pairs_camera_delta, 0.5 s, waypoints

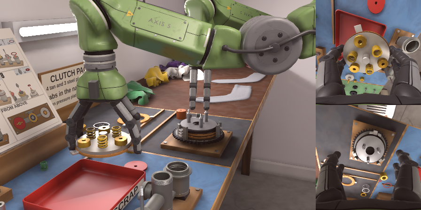R 120 -21 932, 1 95 30, -14 30 -95, 126, tips 18 -74 147, 18 74 147, -18 74 147, -18 -74 147. L -104 73 655, 2 95 30, 99 3 -17, 102, tips 19 55 148, 18 -63 148, -18 -63 147, -18 68 148. Base. Camera 391, -1 -96 -29

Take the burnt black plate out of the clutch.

R: position x=+0 y=+2 z=+0 rotation rx=-0.3 ry=+0.0 rz=-0.1 index index_x=+0 index_y=+0 index_z=+0 middle middle_x=+0 middle_y=+0 middle_z=+0 | L: position x=-52 y=+17 z=-61 rotation rx=-0.4 ry=-0.2 rz=+0.6 grip=-15 thumb thumb_x=-1 thumb_y=-16 thumb_z=+0 index index_x=+1 index_y=+32 index_z=+2 middle middle_x=+1 middle_y=+34 middle_z=+2 ring ring_x=+1 ring_y=-36 ring_z=+4 | base forward=+0 left=+0 turn_left=+0.0
